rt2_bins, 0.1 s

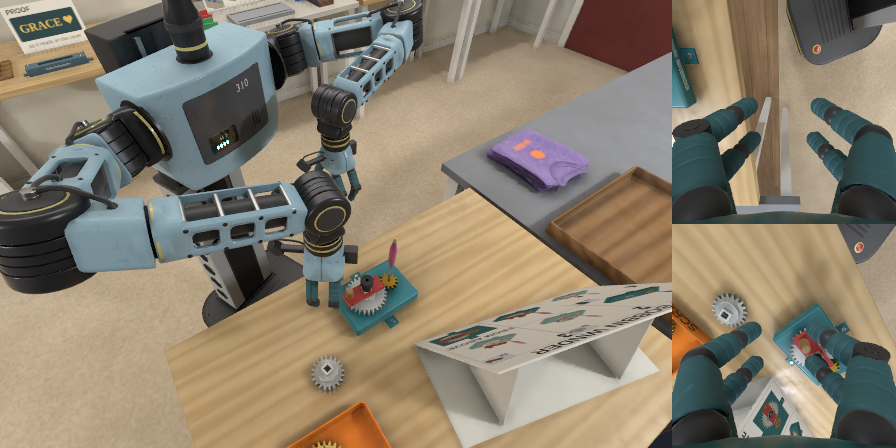R 459 -148 970, 0 0 -100, -49 87 0, 39, tips 19 -28 131, 19 27 131, -19 29 131, -19 -29 131. L 319 85 955, 0 0 -100, -92 39 0, 46, tips 19 31 131, 19 -31 131, -19 -31 131, -19 31 131. Base. Camera 677 -405 1531, -39 53 -75, 82 57 -3

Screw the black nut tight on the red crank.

1 128 128 128 128 128 128 165 128 128 128 128 128 128 128 128 128 128 128 128 128 128 128 128 128 128 149 128 128 128 128 128 128 128 128 128 128 128 128 128 128 128
